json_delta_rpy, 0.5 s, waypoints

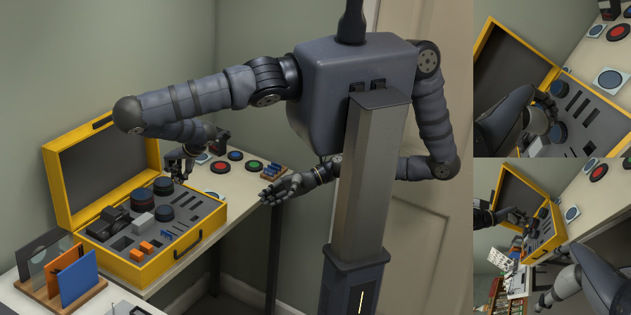R 174 112 161, -51 86 -9, 78 42 -46, 96, tips 15 -12 123, 21 106 124, 4 106 125, -13 107 122, -28 104 102. L 325 366 174, -11 14 -98, -94 -33 6, 0, tips 17 -45 120, 23 -56 123, 6 -55 122, -10 -40 64, -21 -39 57. Base. Camera -1264 837 1290, 79 -32 -53, -36 -93 3

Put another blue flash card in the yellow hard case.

{"right": {"position": {"x": 0.1, "y": -0.1, "z": 0.0}, "thumb": {"thumb_x": -0.1, "thumb_y": 0.1, "thumb_z": 0.0}, "index": {"index_x": 0.0, "index_y": -0.1, "index_z": 0.0}, "middle": {"middle_x": 0.0, "middle_y": -0.1, "middle_z": 0.0}, "ring": {"ring_x": 0.0, "ring_y": -0.1, "ring_z": 0.0}}, "left": {"position": {"x": 79.5, "y": -176.5, "z": -8.7}, "rotation": {"roll": -3.9, "pitch": 1.3, "yaw": -27.3}, "grip": 0.11, "thumb": {"thumb_x": -1.6, "thumb_y": 10.6, "thumb_z": 4.2}, "index": {"index_x": 1.5, "index_y": -3.2, "index_z": 2.1}, "middle": {"middle_x": 0.4, "middle_y": -5.3, "middle_z": 2.6}, "ring": {"ring_x": 0.0, "ring_y": -0.5, "ring_z": 1.6}, "little": {"little_x": 0.6, "little_y": 0.0, "little_z": 1.4}}, "base": {"forward": 0.1, "left": 0.0, "turn_left": 0.0}}
